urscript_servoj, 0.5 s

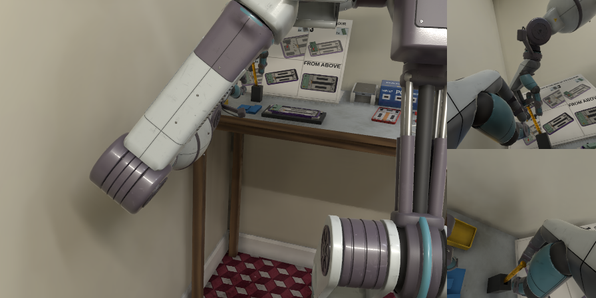R joints 121 -3 -112 82 -122 47 -132, 739 332 936, 23 -13 -96, 60 80 4, 11, tips 21 36 153, 23 80 155, 9 54 92. L joints 0 34 8 117 24 14 24, 610 361 906, 88 -31 -36, -41 -10 -91, 0, tips 22 -45 154, 25 -71 155, 9 -55 93. Torso joints 462. Base. Camera -817 214 1254, 92 13 -37, 15 -99 3
servoj([2.1108, -0.0554, -1.9481, 1.4234, -2.1364, 0.8117, -2.3114]) # right
rq_move(232) # right
set_thumb([0.021, 0.036, 0.153]) # right
set_index([0.023, 0.080, 0.155]) # right
set_middle([0.009, 0.054, 0.092]) # right
servoj([0.0017, 0.5974, 0.1387, 2.0366, 0.4163, 0.2387, 0.4175]) # left
rq_move(255) # left
set_thumb([0.022, -0.045, 0.154]) # left
set_index([0.025, -0.071, 0.155]) # left
set_middle([0.009, -0.055, 0.093]) # left
set_torso([0.462])
set_base([0.000, 0.000, 0.0000])

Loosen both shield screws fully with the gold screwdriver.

servoj([2.0794, -0.0542, -1.9123, 1.4279, -2.1700, 0.8540, -2.3230]) # right
rq_move(227) # right
set_thumb([0.021, 0.034, 0.153]) # right
set_index([0.023, 0.082, 0.155]) # right
set_middle([0.009, 0.054, 0.093]) # right
rq_move(254) # left
set_index([0.024, -0.071, 0.156]) # left
set_base([0.000, 0.000, -0.0001])
